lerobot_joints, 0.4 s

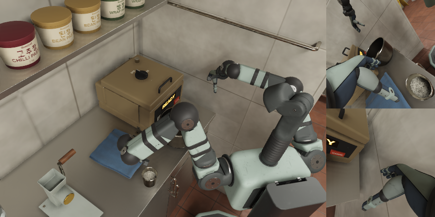R joints 143 -8 56 69 60 -27 -11, 561 35 250, 0 0 -100, 100 0 0, 81, tips 13 -10 103, 18 89 104, 3 90 105, -11 90 102. L joints 168 16 -88 120 -77 -51 -76, 242 417 179, 5 -6 -100, -69 72 -8, 81, tips 13 10 103, 18 -89 104, 3 -89 105, -11 -90 102. Torso joints 658. Camera -389 519 1086, 69 -17 -71, -19 -98 5
{"right_j1.pos": 142.7, "right_j2.pos": -8.0, "right_j3.pos": 55.6, "right_j4.pos": 68.8, "right_j5.pos": 60.4, "right_j6.pos": -27.3, "right_j7.pos": -10.8, "right_grip.pos": 100, "right_thumb_x.pos": 12.5, "right_thumb_y.pos": -10.3, "right_thumb_z.pos": 103.3, "right_index_x.pos": 17.8, "right_index_y.pos": 89.0, "right_index_z.pos": 104.3, "right_middle_x.pos": 3.3, "right_middle_y.pos": 89.6, "right_middle_z.pos": 105.3, "right_ring_x.pos": -10.6, "right_ring_y.pos": 89.9, "right_ring_z.pos": 102.2, "left_j1.pos": 168.3, "left_j2.pos": 15.6, "left_j3.pos": -88.1, "left_j4.pos": 120.2, "left_j5.pos": -77.2, "left_j6.pos": -51.3, "left_j7.pos": -76.2, "left_grip.pos": 100, "left_thumb_x.pos": 12.6, "left_thumb_y.pos": 10.3, "left_thumb_z.pos": 103.3, "left_index_x.pos": 17.7, "left_index_y.pos": -89.0, "left_index_z.pos": 104.3, "left_middle_x.pos": 3.4, "left_middle_y.pos": -89.5, "left_middle_z.pos": 105.3, "left_ring_x.pos": -10.5, "left_ring_y.pos": -90.1, "left_ring_z.pos": 102.1, "t1.pos": 657.5}

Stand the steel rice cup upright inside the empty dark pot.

{"right_j1.pos": 142.7, "right_j2.pos": -7.9, "right_j3.pos": 55.6, "right_j4.pos": 68.9, "right_j5.pos": 60.4, "right_j6.pos": -27.2, "right_j7.pos": -10.8, "right_grip.pos": 100, "right_thumb_x.pos": 12.5, "right_thumb_y.pos": -10.3, "right_thumb_z.pos": 103.3, "right_index_x.pos": 17.8, "right_index_y.pos": 89.0, "right_index_z.pos": 104.3, "right_middle_x.pos": 3.3, "right_middle_y.pos": 89.6, "right_middle_z.pos": 105.3, "right_ring_x.pos": -10.6, "right_ring_y.pos": 89.9, "right_ring_z.pos": 102.2, "left_j1.pos": 163.2, "left_j2.pos": 22.3, "left_j3.pos": -94.4, "left_j4.pos": 123.8, "left_j5.pos": -74.5, "left_j6.pos": -54.2, "left_j7.pos": -98.1, "left_grip.pos": 100, "left_thumb_x.pos": 12.6, "left_thumb_y.pos": 10.3, "left_thumb_z.pos": 103.3, "left_index_x.pos": 17.7, "left_index_y.pos": -89.0, "left_index_z.pos": 104.3, "left_middle_x.pos": 3.4, "left_middle_y.pos": -89.5, "left_middle_z.pos": 105.3, "left_ring_x.pos": -10.5, "left_ring_y.pos": -90.1, "left_ring_z.pos": 102.1, "t1.pos": 658.0}
